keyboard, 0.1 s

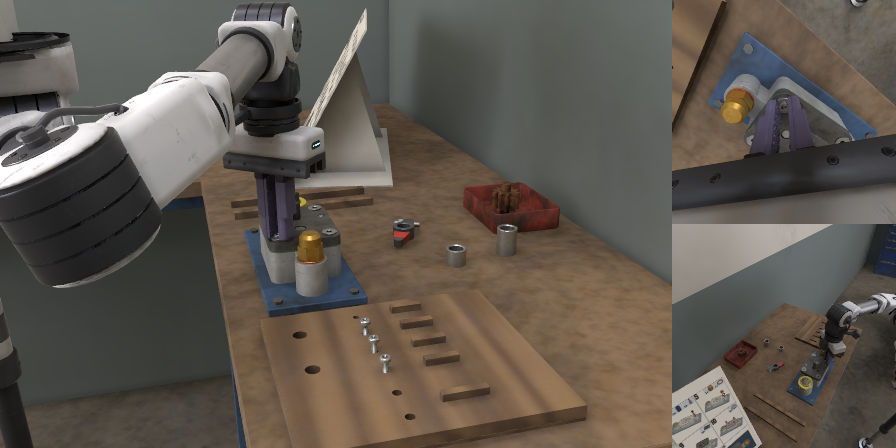R -79 305 786, 0 100 0, -89 0 46, 10. Base. Camera 383, -1 36 93, 100 3 0

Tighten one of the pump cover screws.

> x10
